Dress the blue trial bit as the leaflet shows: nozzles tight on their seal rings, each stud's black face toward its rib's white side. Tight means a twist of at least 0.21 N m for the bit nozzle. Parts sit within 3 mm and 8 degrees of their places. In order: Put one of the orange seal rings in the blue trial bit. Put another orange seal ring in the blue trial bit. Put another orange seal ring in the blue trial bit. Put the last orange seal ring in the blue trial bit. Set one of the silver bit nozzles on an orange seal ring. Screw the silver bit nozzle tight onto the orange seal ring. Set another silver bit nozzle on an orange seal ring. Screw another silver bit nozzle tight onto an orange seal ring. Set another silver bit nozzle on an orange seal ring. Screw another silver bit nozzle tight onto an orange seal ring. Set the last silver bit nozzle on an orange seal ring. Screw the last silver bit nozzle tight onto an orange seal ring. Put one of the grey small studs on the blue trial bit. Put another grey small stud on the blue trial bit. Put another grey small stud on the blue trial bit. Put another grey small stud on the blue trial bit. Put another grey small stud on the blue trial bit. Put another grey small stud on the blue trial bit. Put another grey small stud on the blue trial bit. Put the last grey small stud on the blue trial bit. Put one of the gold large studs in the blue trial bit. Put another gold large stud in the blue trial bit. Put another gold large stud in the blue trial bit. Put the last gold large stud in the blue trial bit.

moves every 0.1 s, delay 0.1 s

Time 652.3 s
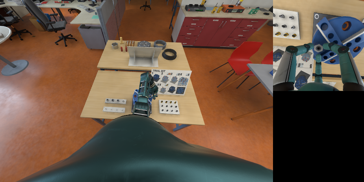C558 R536688358499600500409499542035t500475652i521512652m476514653e510629300

R500500500500480500500
R500500500500480500500
R500501499500480500500
R500501499501480500500
R500501499501480500500
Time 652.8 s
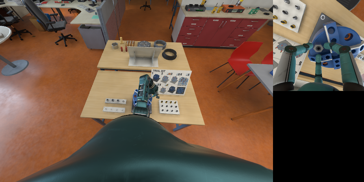C558 R536689358500600500400500504038t500473652i523513652m476514653e508634293

R500501500500480500500
R500500500500480500500
R500500501500480500500
R500500500500481500500
R500500500500481500500
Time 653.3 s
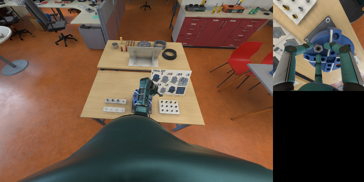C558 R536689358500600500405500469038t500473652i523513652m476514653e508637287

R500500500501480500500
R500500500501480500500
R500500500500480500500
R500500500500480500500
R500500500500480500500
